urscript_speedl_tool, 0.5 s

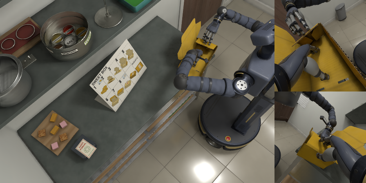R 421 1490 1161, -25 89 -38, -47 -46 -75, 50, tips 15 39 125, 30 103 125, 3 105 127, -13 107 121, -29 103 103. L 324 1555 1033, 4 100 1, -52 3 -85, 96, tips 16 8 123, 21 -105 124, 4 -106 126, -12 -106 122, -28 -104 102. Base. Camera 2392, -8 89 45, 100 9 0

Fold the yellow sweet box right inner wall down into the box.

speedl(in_tool([0.000, 0.000, 0.000, 0.00, 0.00, 0.00]), a=5) # right
rq_move(120) # right
set_thumb([0.000, 0.000, 0.000]) # right
set_index([0.000, 0.000, 0.000]) # right
set_middle([-0.006, 0.008, -0.004]) # right
set_ring([0.000, 0.000, 0.000]) # right
set_little([0.000, 0.000, 0.000]) # right
speedl(in_tool([0.000, 0.000, 0.000, 0.00, 0.00, 0.00]), a=5) # left
rq_move(0) # left
set_thumb([0.000, 0.000, 0.000]) # left
set_index([0.000, 0.000, 0.000]) # left
set_middle([0.000, 0.000, 0.000]) # left
set_ring([0.000, 0.000, 0.000]) # left
set_little([0.000, 0.000, 0.000]) # left
set_base([0.000, 0.000, 0.000])
